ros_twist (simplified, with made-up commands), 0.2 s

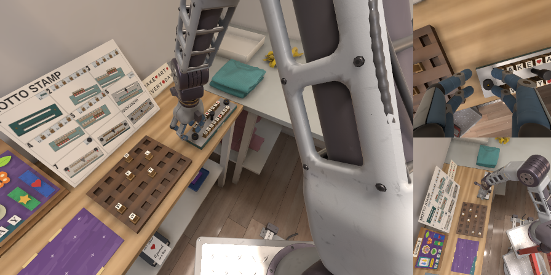R 720 275 50, 10 9 -99, 69 -73 0, 34, tips 19 -25 146, 18 24 146, -18 25 146, -18 -25 146. Base. Head 2 52. Camera 278 193 578, 61 2 -79, 4 -100 0

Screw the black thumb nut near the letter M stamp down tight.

twist: {linear: {x: -0.013, y: 0.007, z: -0.002}, angular: {x: 0.07, y: -0.05, z: 0.94}}
gripper: {position: 0.034}
thumb: {thumb_x: 0.000, thumb_y: 0.000, thumb_z: 0.000}
index: {index_x: 0.000, index_y: 0.000, index_z: 0.000}
middle: {middle_x: 0.000, middle_y: 0.000, middle_z: 0.000}
ring: {ring_x: 0.000, ring_y: 0.000, ring_z: 0.000}
cmd_vel: {linear: {x: 0.000, y: 0.000}, angular: {z: 0.00}}
head: {pan: 0.00, tilt: 0.00}
